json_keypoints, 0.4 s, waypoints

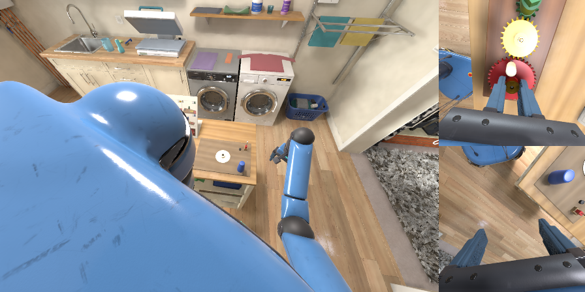R 525 92 238, 0 0 -100, 0 100 0, 94. L 170 620 62, 0 0 -100, 80 60 0, 25. Base. Camera 79 53 886, 38 42 -83, 74 -67 0
{"right": {"points": [524.7, 91.3, 357.9, 525.1, 34.7, 237.7, 525.1, 148.7, 238.0]}, "left": {"points": [169.6, 619.9, 181.5, 187.7, 633.5, 61.6, 151.7, 606.8, 61.5]}, "base": [0.0, 0.0, 0.000]}

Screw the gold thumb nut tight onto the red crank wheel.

{"right": {"points": [524.4, 91.6, 358.0, 524.8, 34.9, 237.8, 524.8, 148.9, 238.2]}, "left": {"points": [168.4, 620.0, 182.2, 192.4, 638.2, 62.3, 144.5, 602.3, 62.2]}, "base": [0.0, 0.1, 0.000]}
